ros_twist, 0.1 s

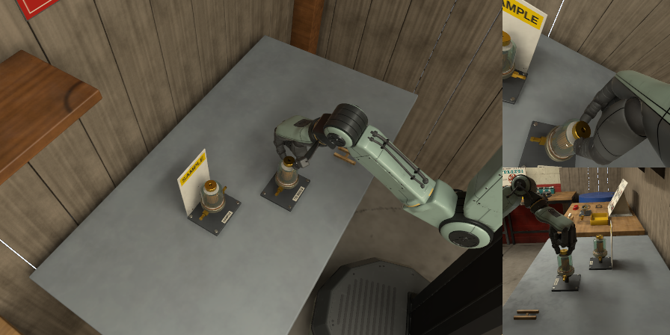R 483 -108 142, 0 0 -100, 80 -60 0, 13, tips 16 33 149, 23 76 150, 8 54 84, -13 51 74. Camera 414 504 974, 16 -55 -82, -96 -27 0

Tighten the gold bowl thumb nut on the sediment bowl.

twist: {linear: {x: 0.000, y: 0.000, z: 0.000}, angular: {x: 0.00, y: 0.00, z: 0.00}}
gripper: {position: 0.014}
thumb: {thumb_x: -0.013, thumb_y: -0.065, thumb_z: 0.011}
index: {index_x: -0.005, index_y: 0.064, index_z: 0.011}
middle: {middle_x: 0.000, middle_y: 0.000, middle_z: 0.010}
ring: {ring_x: 0.000, ring_y: 0.000, ring_z: 0.000}
